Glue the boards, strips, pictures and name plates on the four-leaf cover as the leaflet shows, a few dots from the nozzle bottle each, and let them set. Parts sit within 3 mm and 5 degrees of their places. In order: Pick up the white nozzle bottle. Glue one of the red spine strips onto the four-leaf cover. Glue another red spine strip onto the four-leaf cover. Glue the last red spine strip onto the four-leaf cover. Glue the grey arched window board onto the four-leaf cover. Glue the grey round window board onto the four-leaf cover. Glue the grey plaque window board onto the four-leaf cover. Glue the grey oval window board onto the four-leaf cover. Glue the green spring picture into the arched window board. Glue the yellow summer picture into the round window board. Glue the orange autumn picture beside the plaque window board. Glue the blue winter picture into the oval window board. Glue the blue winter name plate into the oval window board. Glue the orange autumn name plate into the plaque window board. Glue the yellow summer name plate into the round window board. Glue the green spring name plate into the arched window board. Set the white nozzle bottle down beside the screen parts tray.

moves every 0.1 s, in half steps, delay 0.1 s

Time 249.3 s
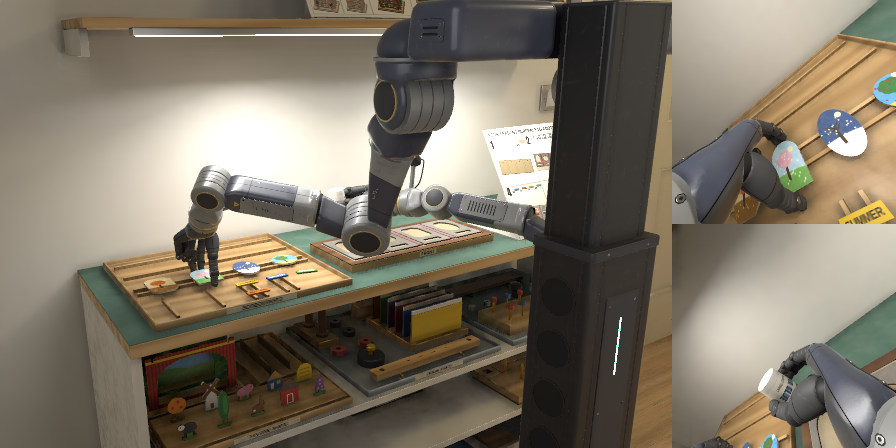C516 R504589616402514484484500599033t515522625i523570626m507570625r490542557l478541553e621595553 L432616569500600500552500415086t515504624i524403626m507403625r490460566l479461559e517583542

hold
R502504499
R502510499
R503514498
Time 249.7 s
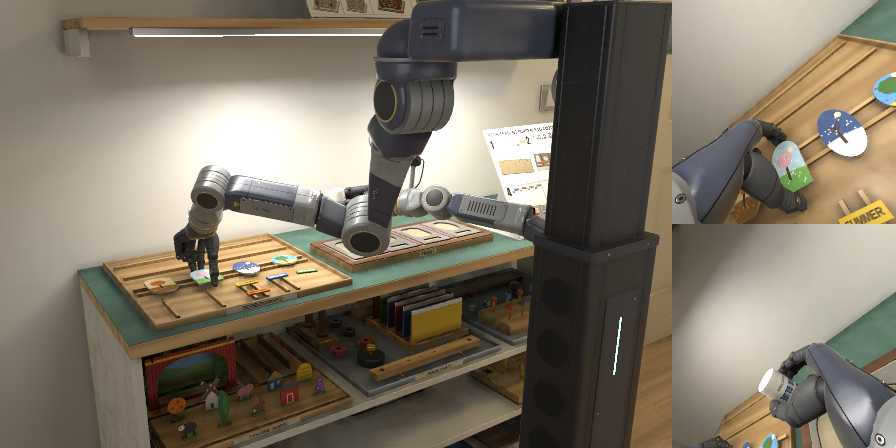C516 R504590616402514484484500599033t515522624i523570626m507570625r490542557l478541553e621595554 L432616569500600500552500415086t515504624i524403626m507403625r490460566l479461559e517583542

R503516498
R503512498
R503508498
R503504498
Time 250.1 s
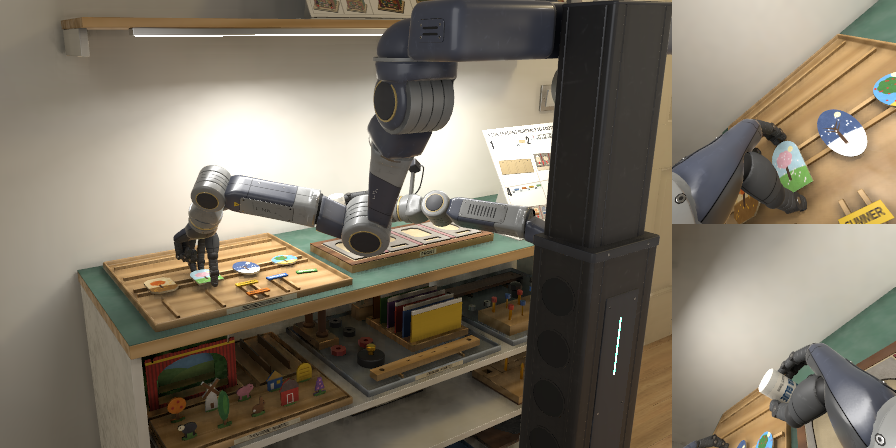C516 R504594616402514484484500599033t515522624i523570626m507570625r490542557l478541553e622595554 L432616569500600500552500415086t515504624i524403626m507403625r490460566l479461559e517583542

hold
hold
hold
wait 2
R502490496
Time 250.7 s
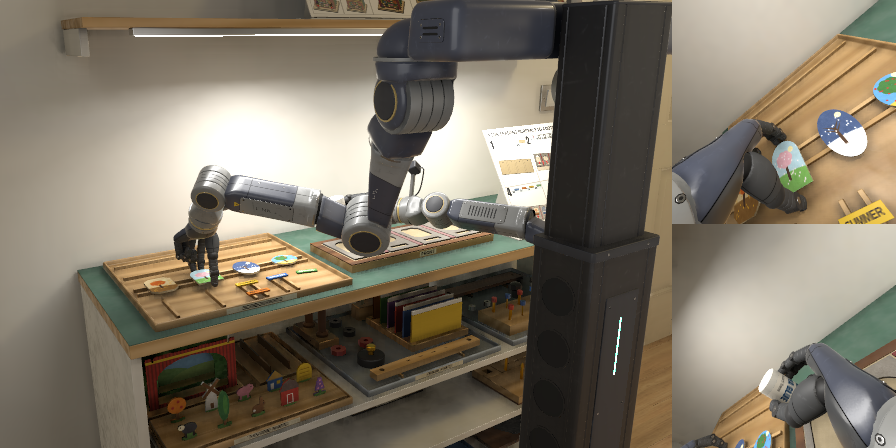C516 R504594616402514484484500599033t515522624i523570626m507570625r490542557l478541553e622595554 L432616569500600500552500415086t515504624i524403626m507403625r490460566l479461559e517583542

R505482494
R513486488
R521494485
R526494481
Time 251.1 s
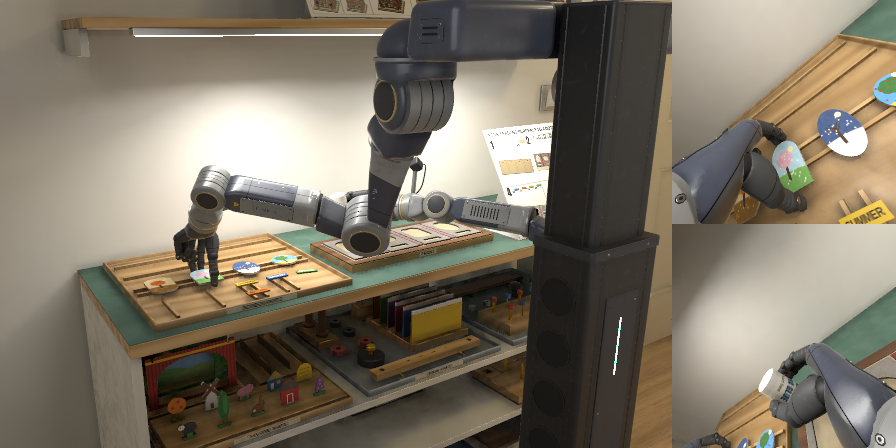C516 R505592614402515484484500599033t515522624i523570626m507570625r490542557l478541553e624595555 L432616569500600500552500415086t515504624i524403626m507403625r490460566l479461559e517583542

R528498477
R525506479t502508499i500496499m499496499
R515512484
R504514489
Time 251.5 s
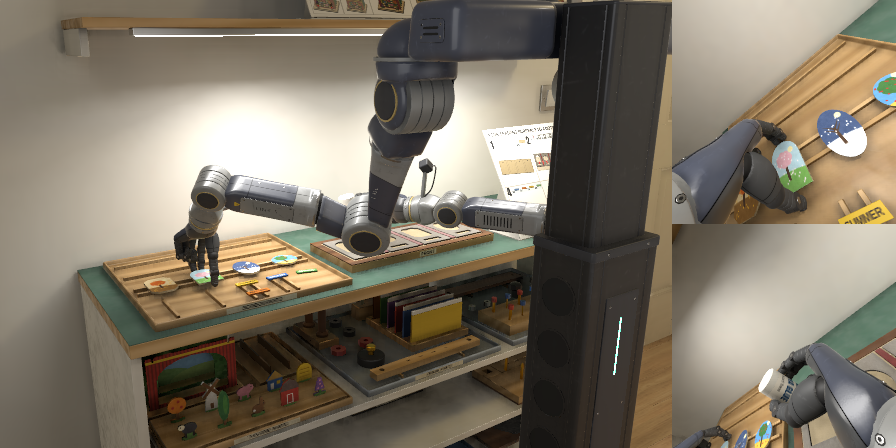C516 R510593610402514484484500599033t515522624i523570626m506570625r490542557l478541553e634595557 L432616569500600500552500415086t515504624i524403626m507403625r490460566l479461559e517583542

hold
hold
R503500498
hold
hold
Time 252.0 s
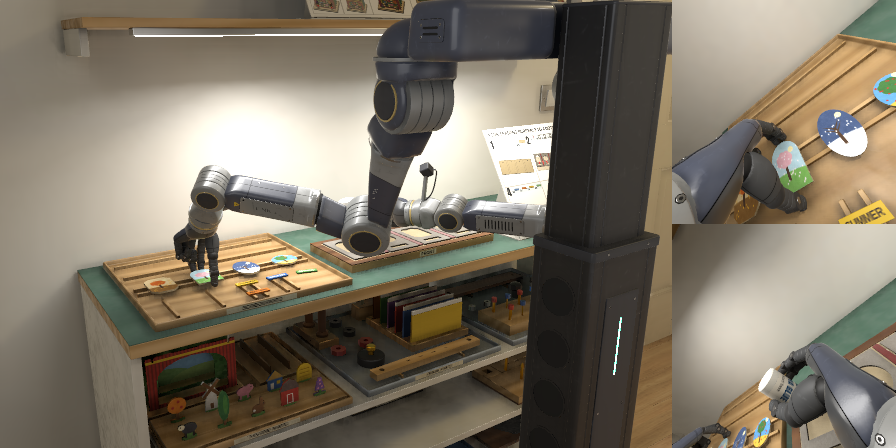C516 R510594610402514484484500599033t515522624i523570626m506570625r490542557l478541553e634595557 L432616569500600500552500415086t515504624i524403626m507403625r490460566l479461559e517583542

R500496497
R499486496
R494482492
R483488488
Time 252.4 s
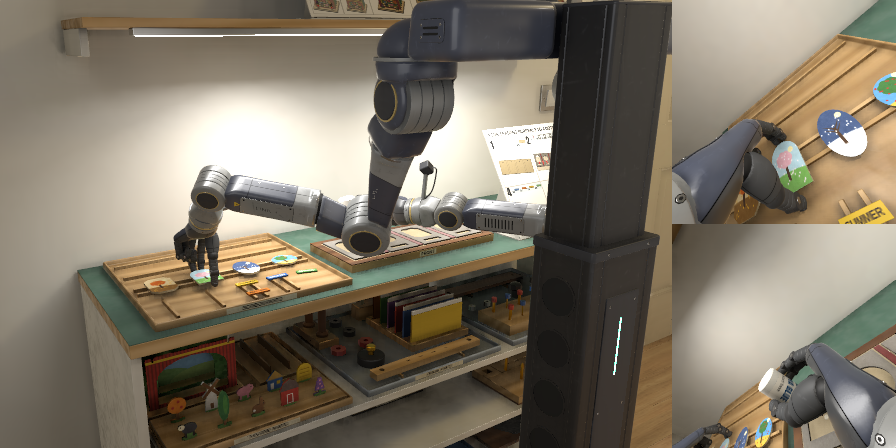C516 R509592609402514484484500599033t515522624i523570626m506570625r490542557l478541553e633595557 L432616569500600500552500415086t515504624i524403626m507403625r490460566l479461559e517583542

R476498485
R483508488
R495514494t500508499m500497499
R502508496
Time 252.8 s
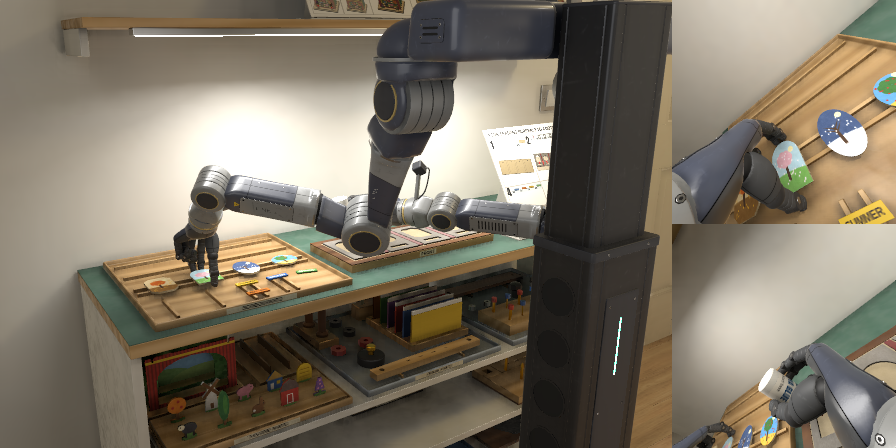C516 R506593607402514484484500599033t515522624i523570626m506570625r490542557l478541553e630595557 L432616569500600500552500415086t515504624i524403626m507403625r490460566l479461559e517583542

hold
hold
hold
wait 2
R502494499
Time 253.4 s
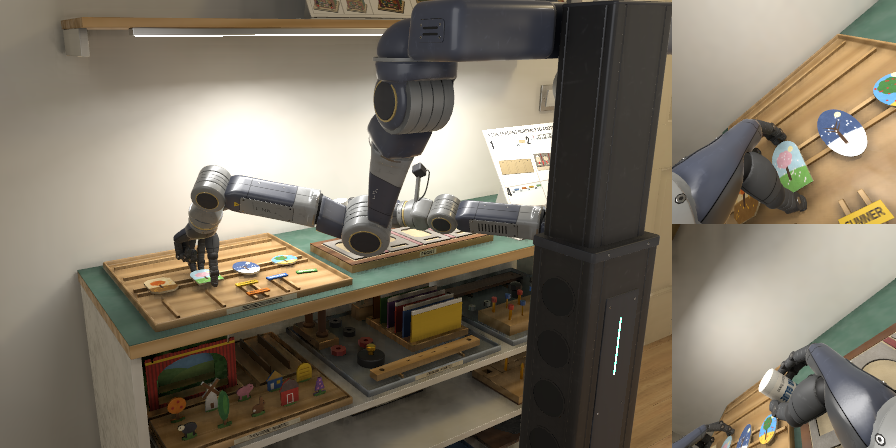C516 R506594607402514484484500599033t515522624i523570625m506570625r490542557l478541553e630595557 L432616569500600500552500415086t515504624i524403626m507403625r490460566l479461559e517583542

R502490499
R502486496
R502486496
R502486499
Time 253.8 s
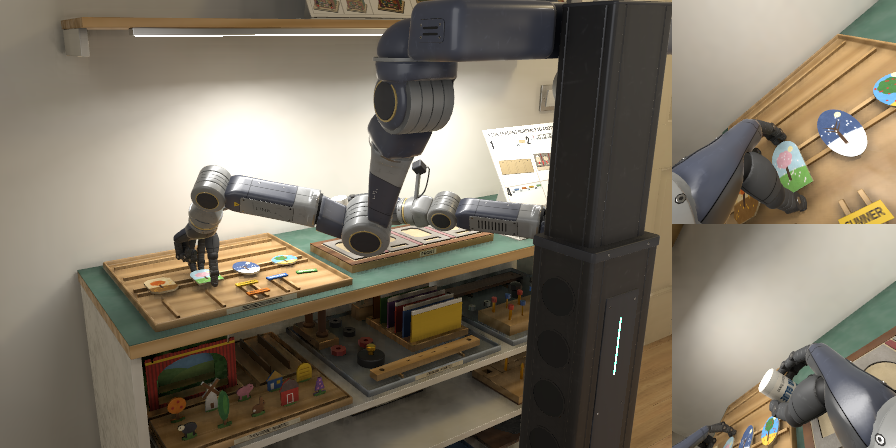C516 R506592607402514484484500599033t515522624i523570625m506570625r490542557l478541553e630595557 L432616569500600500552500415086t515504624i524403626m507403625r490460566l479461559e517583542

R502490499
hold
hold
R503506498
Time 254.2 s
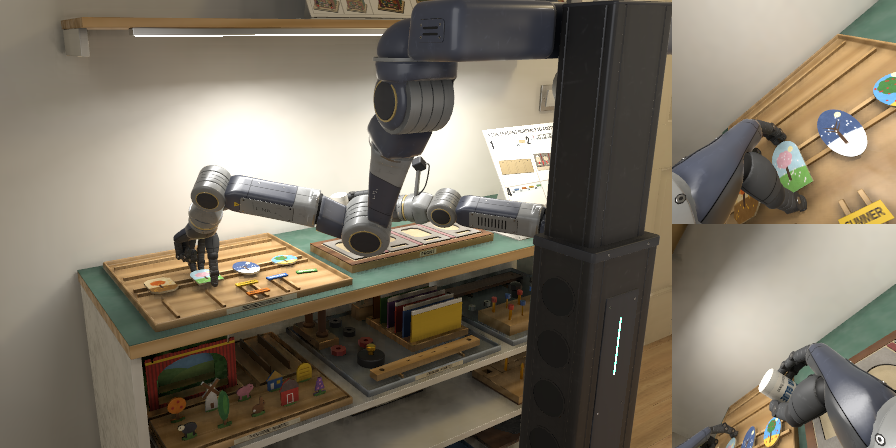C516 R506590607402514484484500599033t515522624i523570625m506570625r490542557l478541553e630595557 L432616569500600500552500415086t515504624i524403626m507403625r490460566l479461559e517583542

R503514498
R502516499
R502512499
R502506496
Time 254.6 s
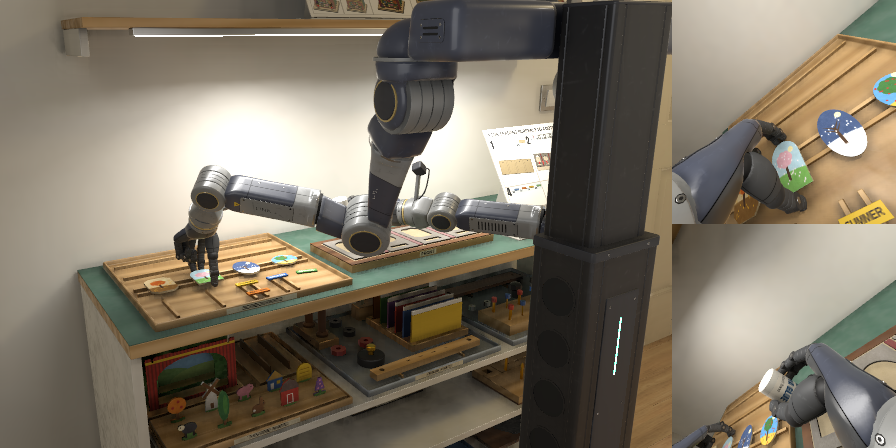C516 R506593607402514484484500599033t515522624i523570625m506570625r490542557l478541553e630595557 L432616569500600500552500415086t515504624i524403626m507403625r490460566l479461559e517583542

hold
hold
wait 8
R502500499
R502502499
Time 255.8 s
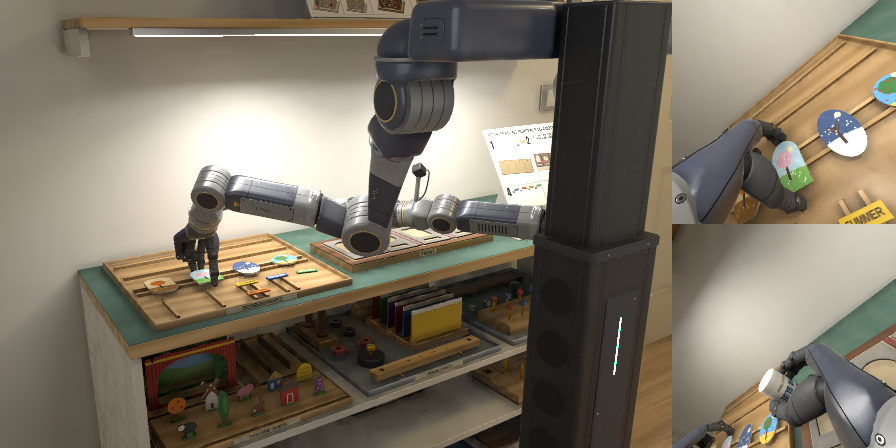C516 R506594607402514484484500599033t515522624i523570625m506570625r490542557l478541553e630595556 L432616569500600500552500415086t515504624i524403626m507403625r490460566l479461559e517583542

hold
hold
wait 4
R502494499
R501488502
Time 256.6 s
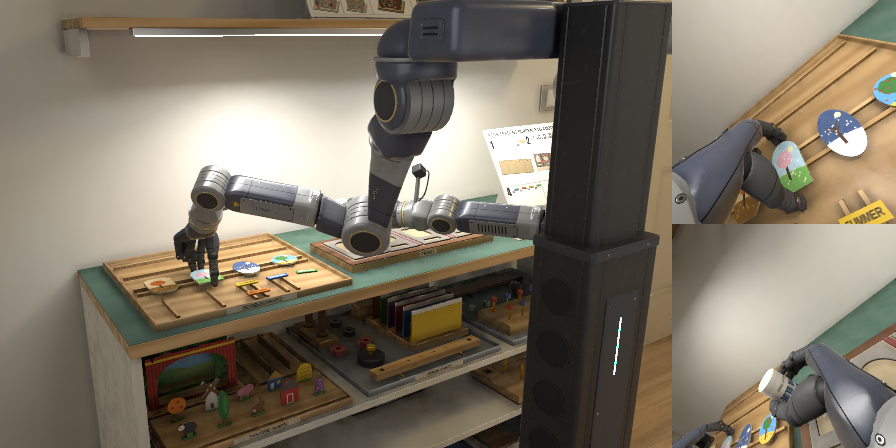C516 R506594607402514484484500599033t515522624i523570625m506570625r490542557l478541553e630595556 L432616569500600500552500415086t515504624i524403626m507403625r490460566l479461559e517583542

R500488510
R498492521
R496496528
R496500528
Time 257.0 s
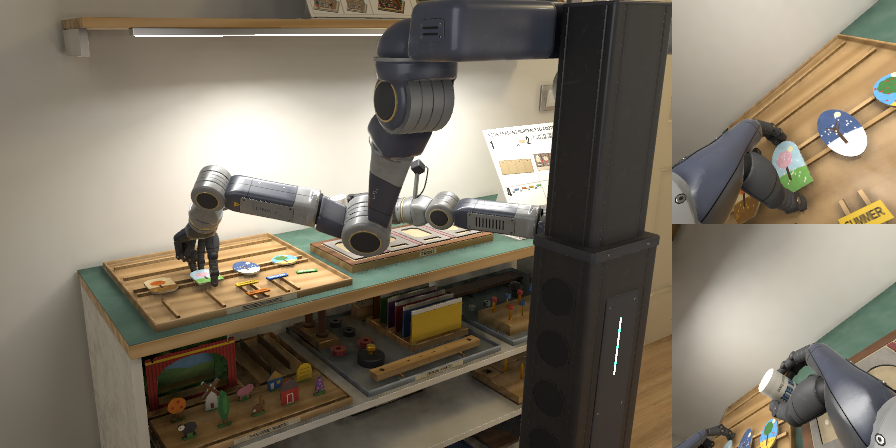C516 R505592611402514484484500599033t515522624i523570625m506570625r490542557l478541553e626595556 L432616569500600500552500415086t515504624i524403626m507403625r490460566l479461559e517583542

R497504522
R498508517
R499510508
R502510503
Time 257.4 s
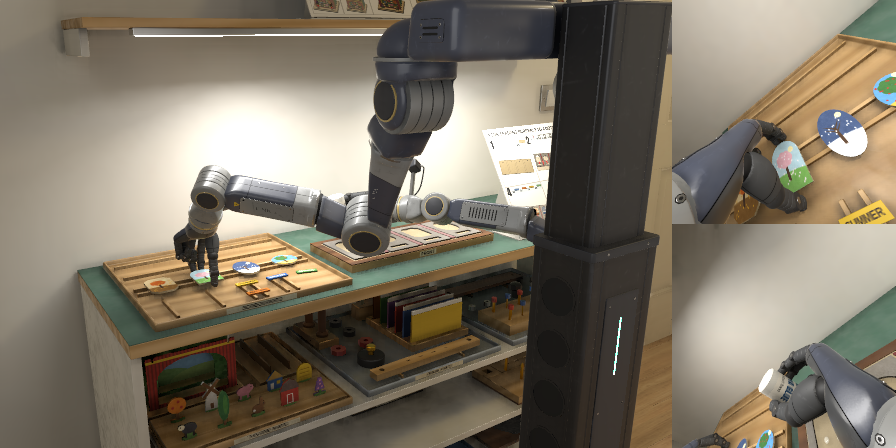C516 R504594616402514484484500599033t515522624i523570625m506570625r490542557l478541553e623596556 L432616569500600500552500415086t515504624i524403626m507403625r490460566l479461559e517583542

R502506499
R503502498
hold
hold
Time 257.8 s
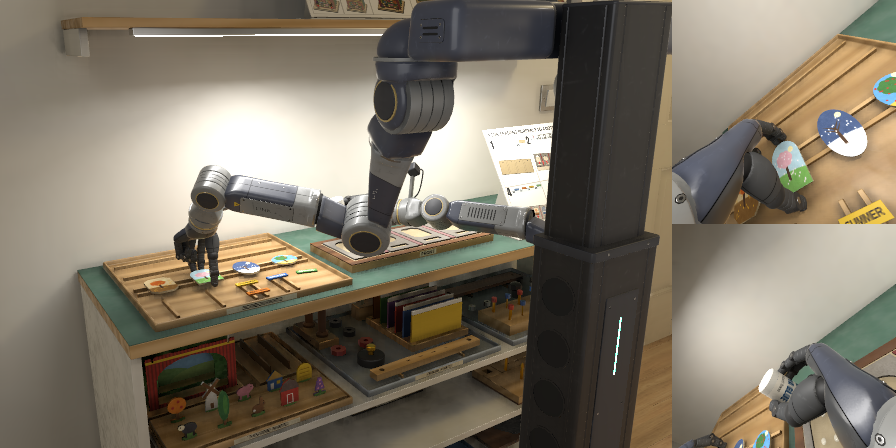C516 R504595616402514484484500599033t515522624i523570625m506570625r490542557l478541553e623596556 L432616569500600500552500415086t515504624i524403626m507403625r490460566l479461559e517583542

hold
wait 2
R502482499 Lt500495500i500504500m500505500
R506466498
R529458499500504500500t502508499i500495499 Lt500495500i500504500m500505500
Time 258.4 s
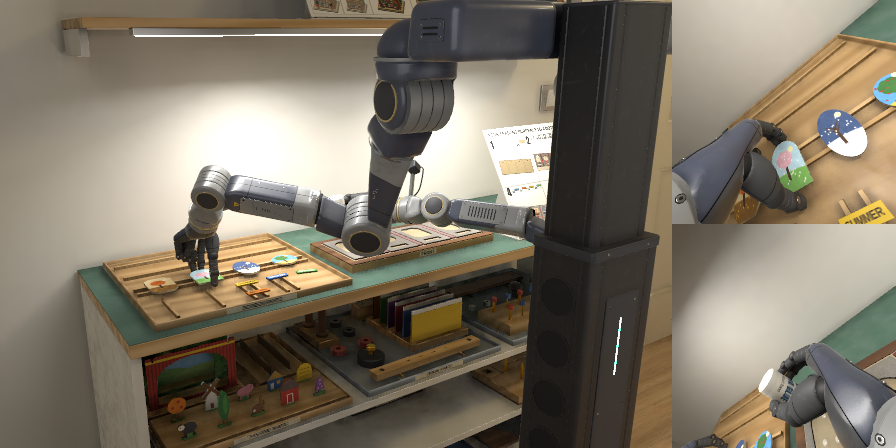C516 R504592616402514484484500599033t515522624i523570625m506570625r490542557l478541553e623596556 L432616569500600500552500415079t516500625i524406626m507406625r490460566l479461559e517583542

R554462502500508500500 Lt499495500i500504500m500505500
R572474504500510500500 Lt499495500i500504500m500505500
R582488504499512498500 Lt499500500i500504500m499500500
R585496504499512498500 Lt500498500i499500500m500501500
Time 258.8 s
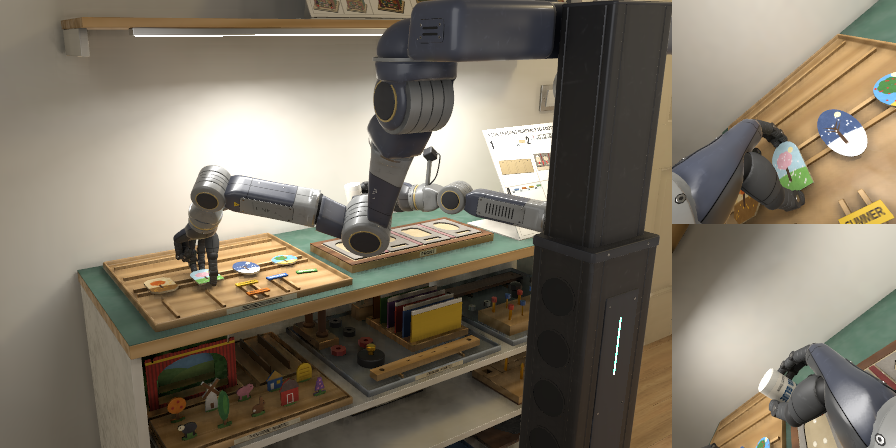C516 R518586617402516492491500600033t515522625i524570625m506570625r490542557l478541553e636594555 L432616569500600500552500415075t515498624i524409625m506409625r490460566l479461559e517583542

R582496504500512500500 Lt501492501i500501500m500503500r500499498l500500499
R581494502500512500500 Lt501490501r500500497l500500497
R582494504499512498500 Li500503501m500504500
R582494504499512498500 Lt500493500i500504500r500500497
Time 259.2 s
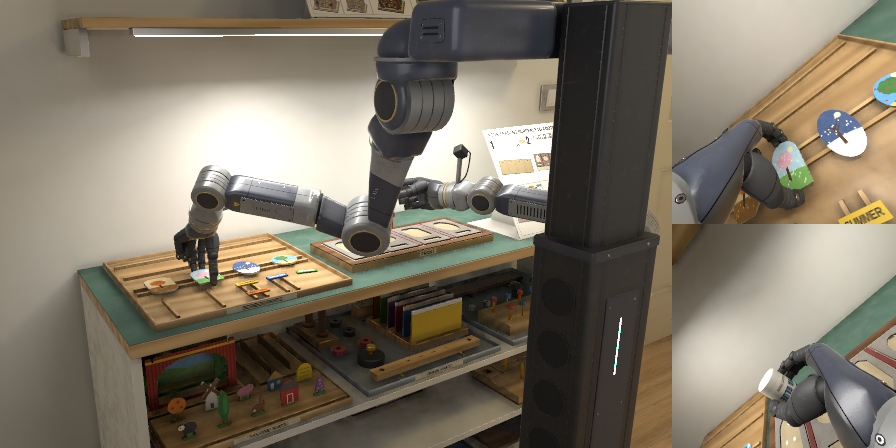C516 R537585619401517501501501600033t515522625i524570625m506570625r490542557l478541553e650589548 L432616569500600500552500415074t515497625i524408625m506408625r491460564l479460557e517583542

R582494504500512497500 Lm500505500r500500497l500500498
R584494505502514499500 Ll500500498
R581496505500512500500 Lr500500497l500500498
R581496505499512498500 L502496499l500499498
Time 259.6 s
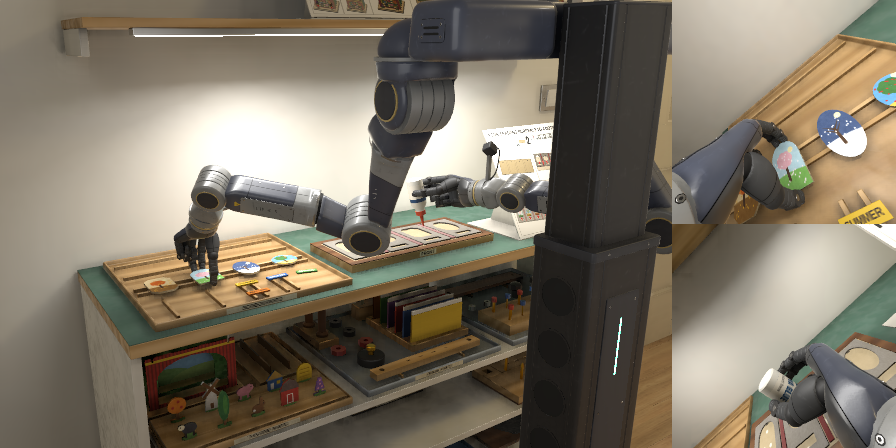C516 R553585620402518510510500599033t515522625i524570625m506570625r490542557l478541553e658584540 L432616569500600500552500415073t515497624i524409625m506408626r491460561l479460555e517583542

R581496505500512497500 L502490499
R581496505500514497500 L502484499r499499498l500499498
R582496504500514500500 L502480499
R582494504500512500500 L500478497
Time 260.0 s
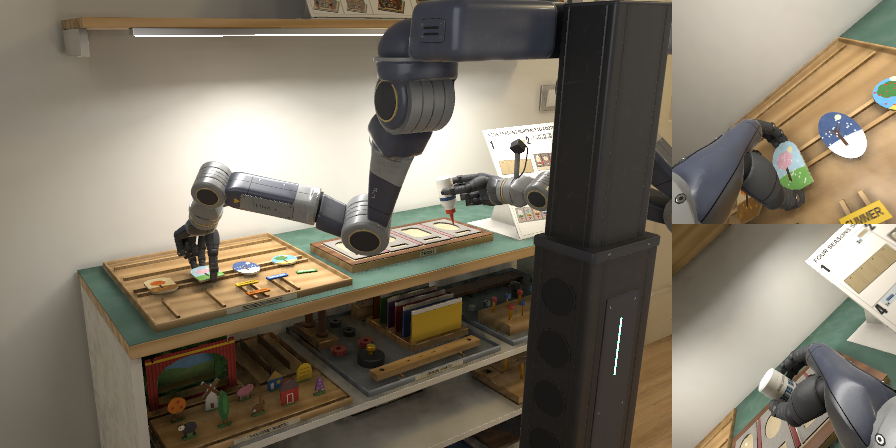C516 R573584622404520520521501598033t515522625i524570625m506570625r490542557l478541553e667571527 L432613570500600500552500415073t515497624i524409625m506408626r490459558l479459553e516582542

R581496505500512497500 L500476497r500498499
R574496505500512497500 L502478499
R565496504500510500500 L500480500
R550498503500508500500 L500484500
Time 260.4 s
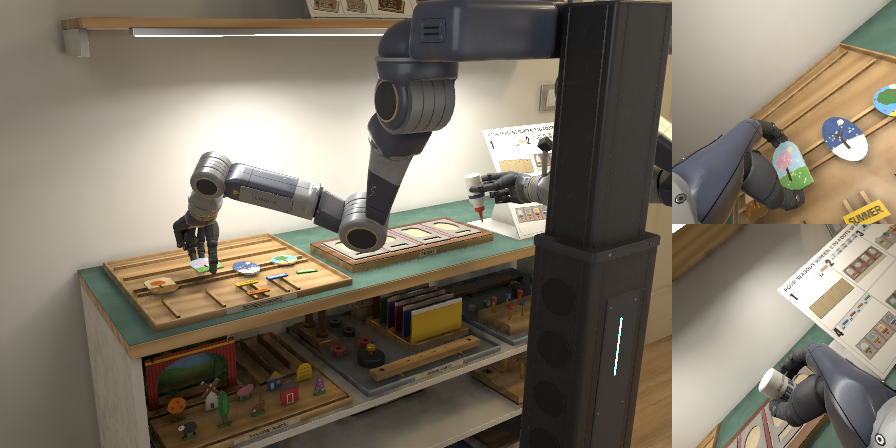C516 R589583623407521528529500596033t515522625i524570625m506570625r490542557l478541553e672561520 L432609569500600500552500415073t515497624i524409625m506408626r490458557l478459552e515581544

R536498501 L502490499
R519498499500502500500 L500494497
hold
hold
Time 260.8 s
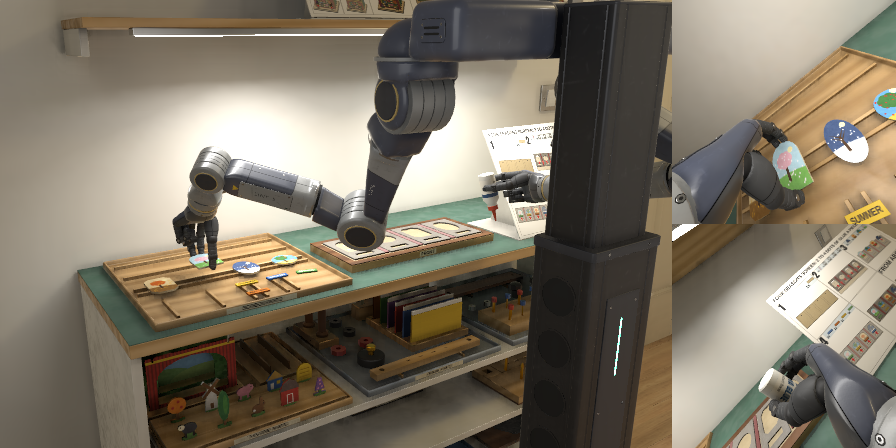C516 R594583624407522530531500595033t515522625i524570625m506570625r490542557l478541553e673558519 L432607569500600500552500415073t515497624i524409625m506408626r490458557l478459552e515581544

hold
L502500499
hold
R500500500
L502500499
hold
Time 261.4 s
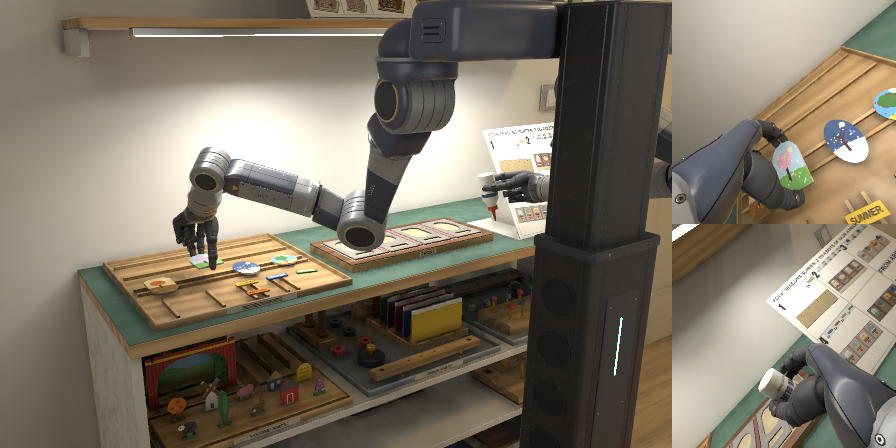C516 R594583624407522530531500595033t515522625i524570625m506570625r490542557l478541553e673559519 L432607569500600500552500415073t515497624i524409625m506408626r490458557l478459552e515581544

hold
hold
L515498506
L532496516
L551496525
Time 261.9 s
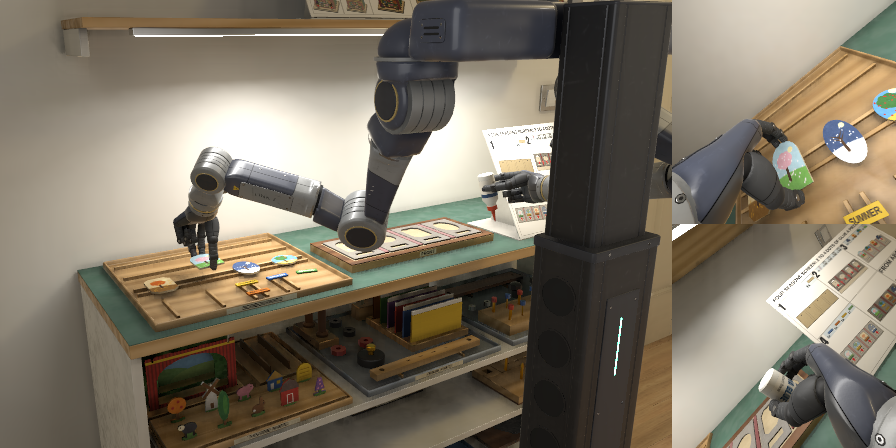C516 R594583624407522530531500595033t515522625i524570625m506570625r490542557l478541553e673559519 L434607571500600500552500415073t515497624i524409625m506408626r490458557l478459552e518582543

L562494534e551516492
L571494539
L574494540
L574496540
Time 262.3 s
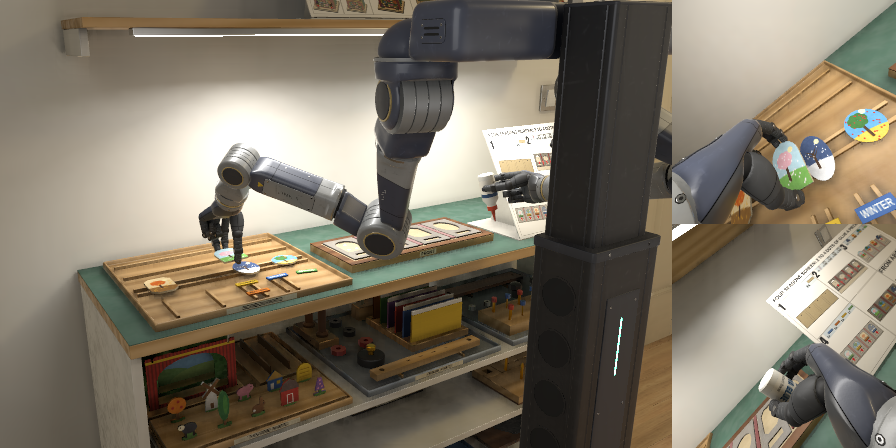C516 R594583624407522530531500595033t515522625i524570625m506570625r490542557l478541553e673559519 L448606579500600500552500415073t515497624i524409625m506408626r490458557l478459552e529586540

L574496540
L574494540
L574494540e538508477
L574498540
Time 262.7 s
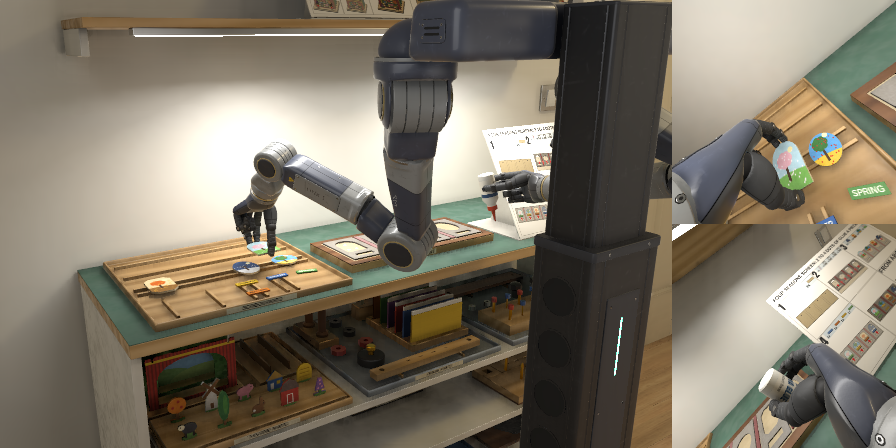C516 R594583624407522530531500595033t515522625i524570625m506570625r490542557l478541553e673559519 L465605588500600500552500415073t515497624i524409625m506408626r490458557l478459552e538589533

L574500540
L574502540
Rt500508499 L574502540
L574502540
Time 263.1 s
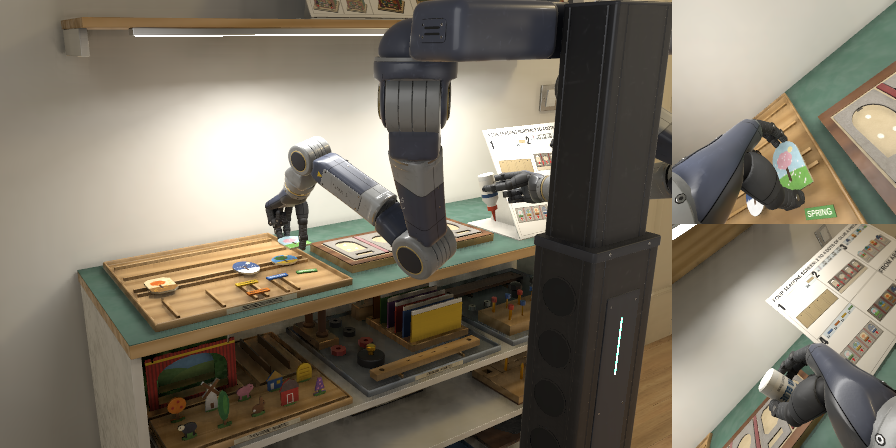C516 R594583624407522530531500595033t515522625i524570625m506570625r490542557l478541553e673559519 L481606597500600500552500415073t515497624i524409625m506409626r490458557l478459552e543591527

L573502538e523500491
L575504537
L575504537
L568504534
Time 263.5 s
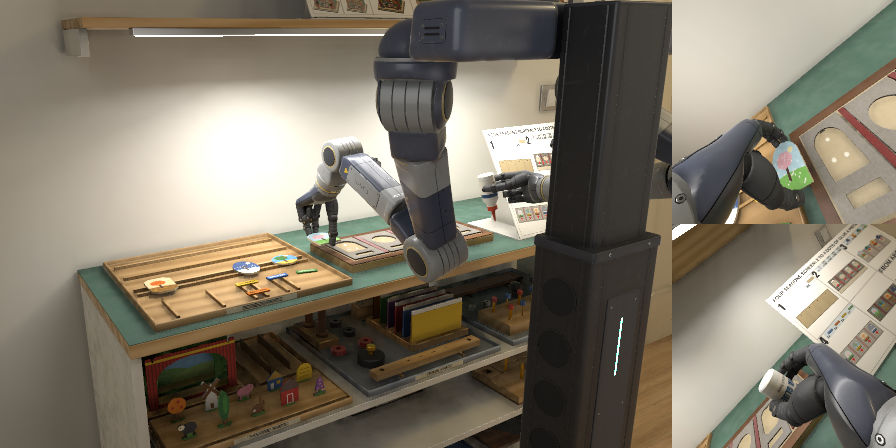C516 R594583624407522530531501595033t515522625i524570625m506570625r490542557l478541553e673559519 L498607606500600500552500415073t515497624i524409625m506409626r490458557l478459552e548591525

L557504530
L540510520
L523512511
L510508503
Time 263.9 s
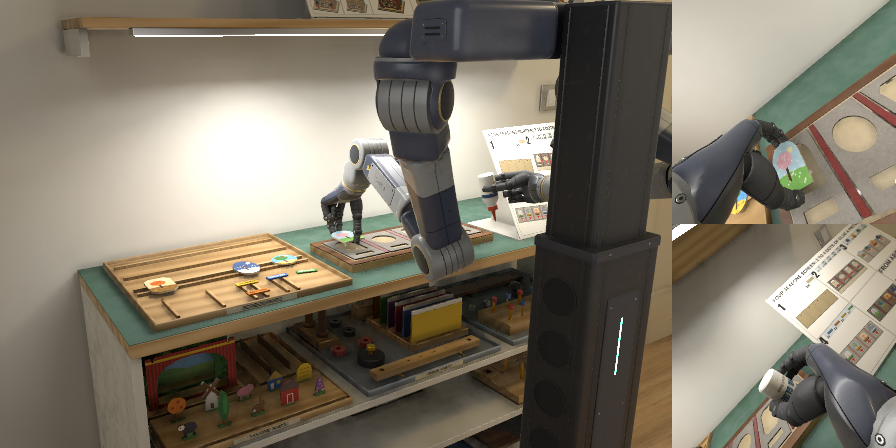C516 R594583624407522530531501595033t515522625i524570625m506570625r490542557l478541553e673559519 L508608612500600500552500415073t515497624i524409625m506409626r490458557l478459552e550590525

L502502499t499493500i499503500m501504499
hold
hold
hold
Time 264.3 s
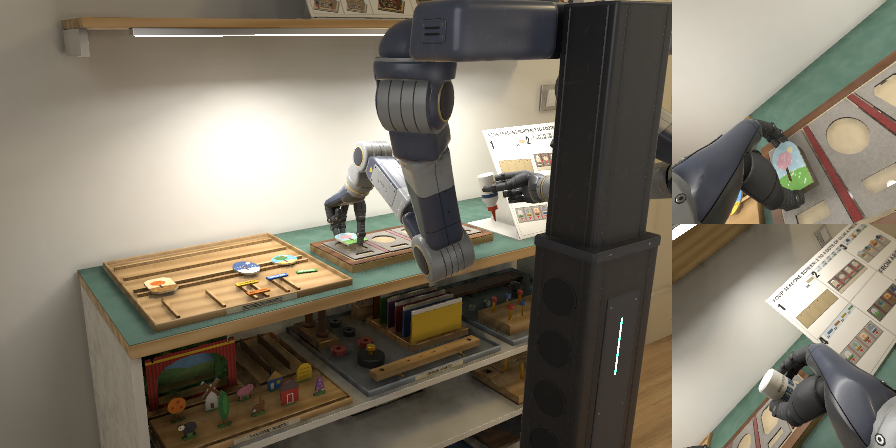C516 R594583624407522530531501595033t515522625i524570625m506570625r490542557l478541553e673559519 L510609612500600500552500415073t515498624i524409625m507409625r490458557l478459552e550590525

hold
L498498497
hold
L498498497
Lt501492501i499503501
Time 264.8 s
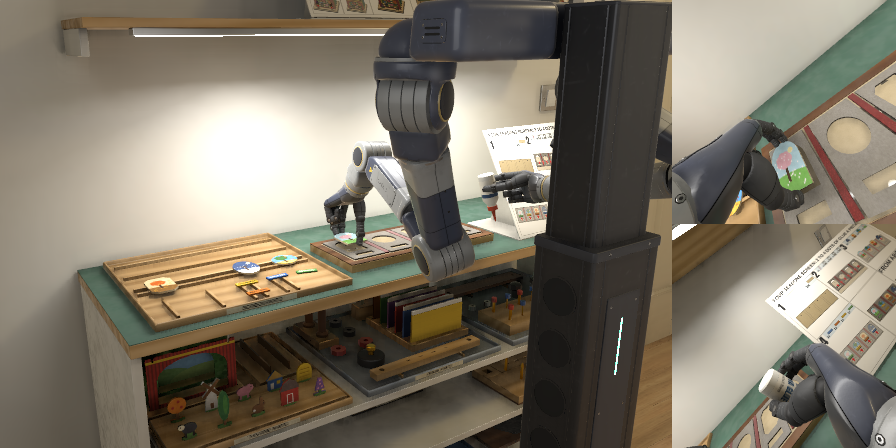C516 R594583624407522530531501595033t515522625i524570625m506570625r490542557l478541553e673559519 L509609612500600500552500415073t514498624i524409625m507409625r490458557l478459552e549590525

Rt502508498i499496499
hold
L500502497
L500506497500498500500
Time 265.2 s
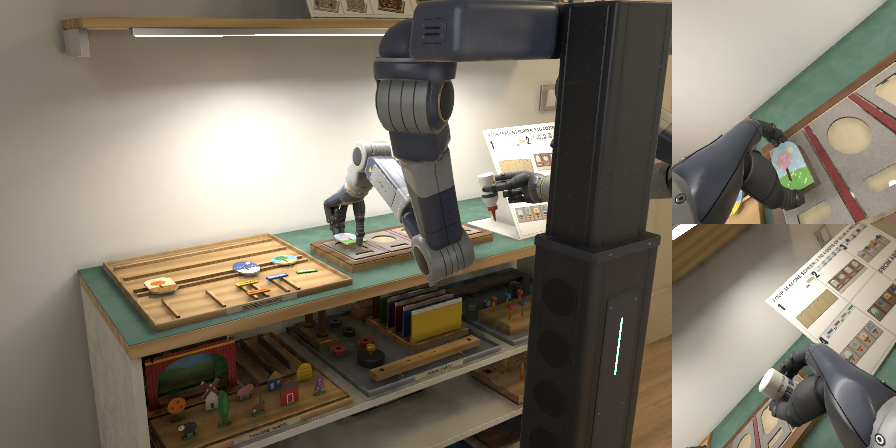C516 R594583624407522530531501595033t515522624i523570625m506570625r490542557l478541553e673559519 L509609612500600500552500415073t515497625i523409626m507409625r490458557l478459552e549591524

L503508498
L503506498
L500504497
L500502497
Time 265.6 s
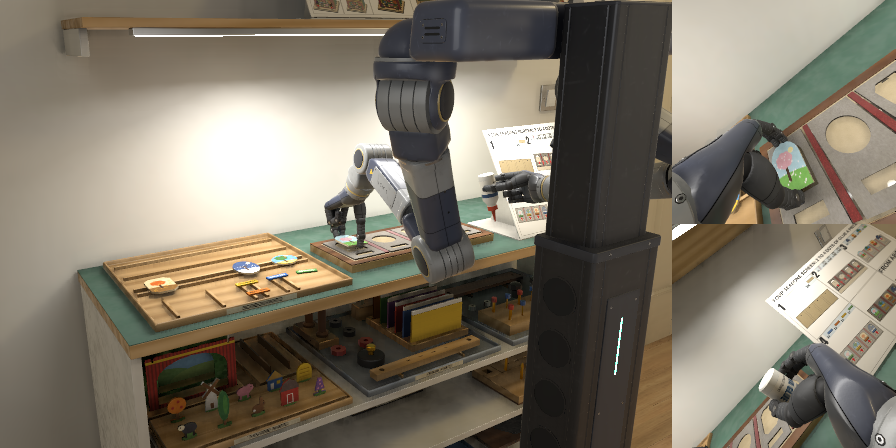C516 R594583624407522530531501595033t515522624i523570625m506570625r490542557l478541553e673559519 L510611612500600500553500415073t515497625i523409626m507409625r490458557l478459552e549591524

L500502497
hold
hold
hold
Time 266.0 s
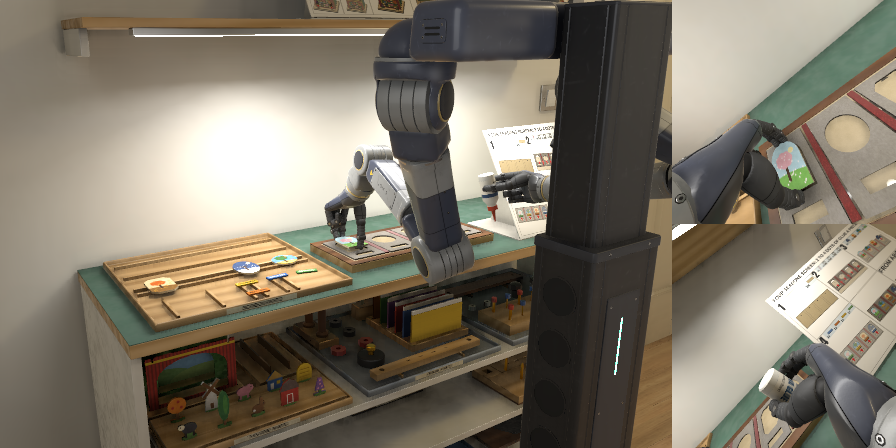C516 R594583624407522530531501595033t515522624i523570625m506570625r490542557l478541553e673559519 L510611612500600500553500415073t515497625i523409626m507409625r490458557l478459552e549591523

Lt500496500i500502500m500502500
Lt501500500i500501500m500501500
Lt500502500i500498500m500498500
Lt500503500i500497500m500497500
Lt500503500i500495500m500495500
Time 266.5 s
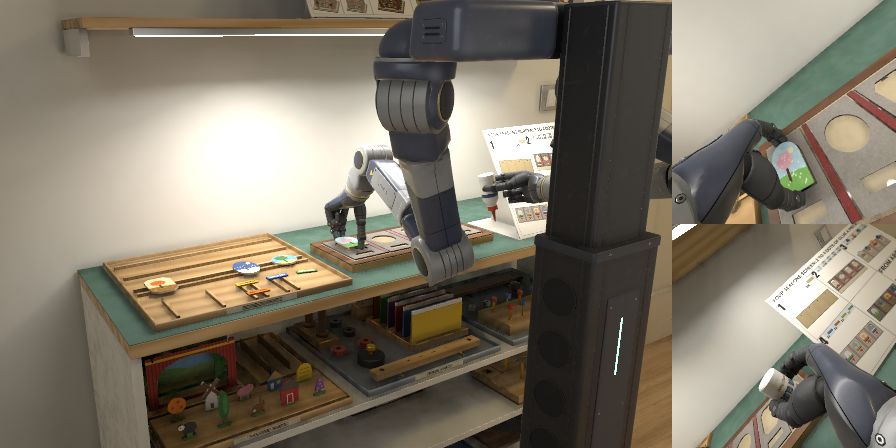C516 R594583624407522530531501595033t515522624i523570625m506570625r490542557l478541553e673559519 L510611612500600500553500415077t515500625i523407626m507407625r490458557l478459552e549591523

Lt500503500m500495500r500501501l500500501
Lt500503500m500497500r500500502
Li500499500r500503504l500502505
Li500499500r500501506
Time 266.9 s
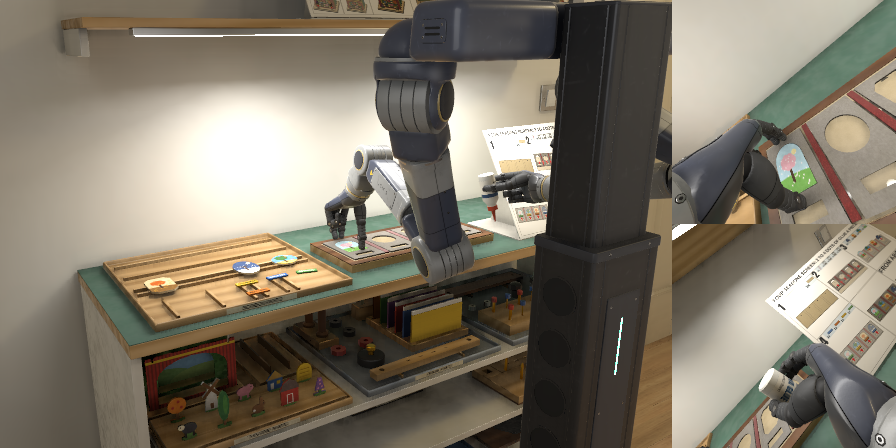C516 R594583624407522530531501595033t515522624i523570625m506570625r490542557l478541553e673559519 L510611612500600500553500415085t515503624i524404626m507403625r490459559l478460554e549591523

Rt500507499 Lm499500500l500500503
Lr500500504l500499503
Ll501500502
Lr500500502
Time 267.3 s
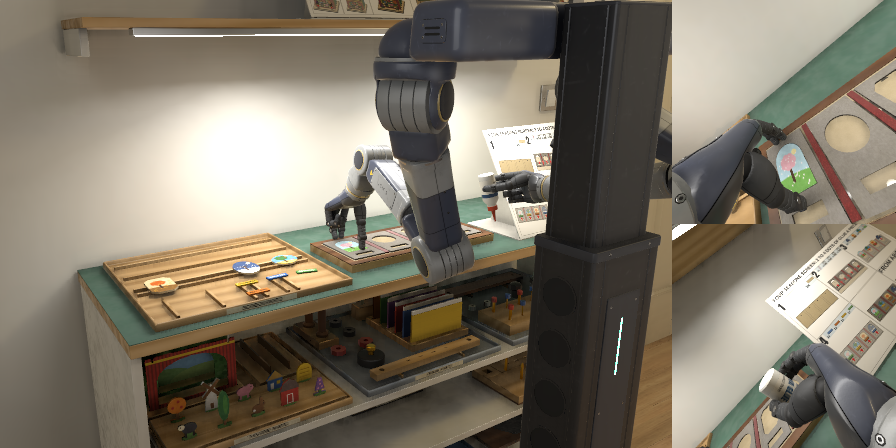C516 R594583624407522530531501595033t515522624i523570625m506570625r490542557l478541553e673559519 L510611612500600500553500415086t515504624i524403626m506403625r490460565l478460558e549591523

hold
Ll500500501
L500496497
L500492497
L499490498
L499494498
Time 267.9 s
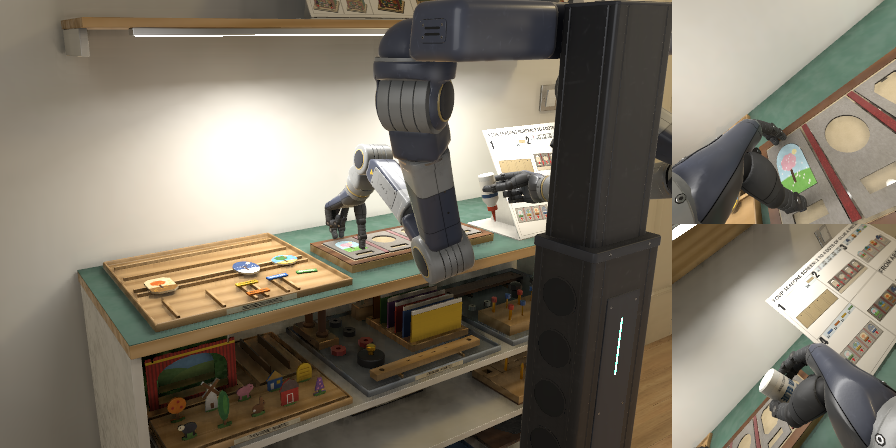C516 R594583624407522530531501595033t515522624i523570625m506570625r490542557l478541553e673559519 L510610612500600500553500415086t515504624i524403626m506403625r490459566l479461560e549591524

hold
hold
Lt500492500i500507500m500509501
L500500497t500488500i500511500m500513501
Lt500489500i500511500m500512500
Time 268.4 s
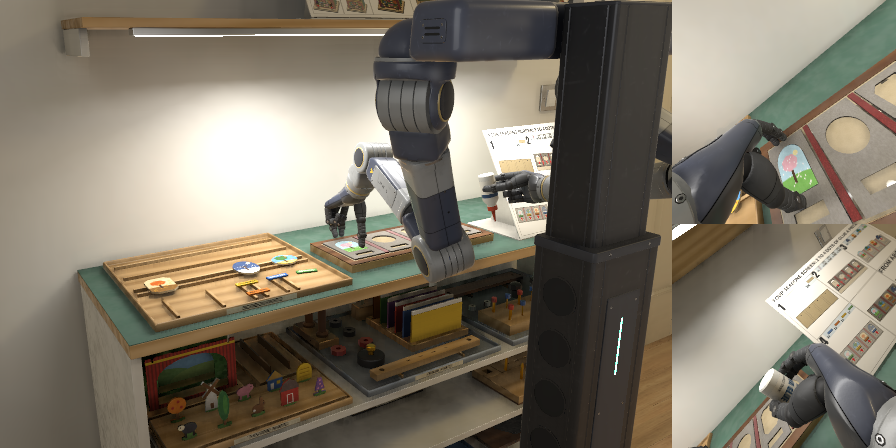C516 R594583624407522530531501595033t515522624i523570625m506570625r490542557l478541553e673559519 L510610612500600500553500415073t515497625i524409626m506410626r490459566l479461560e549591524

Lt500490500i500510500m500512500
Lt500489500i500511500m500512500
Lt500490500i500511500m500512500
Lt500490500i500512500m500513500
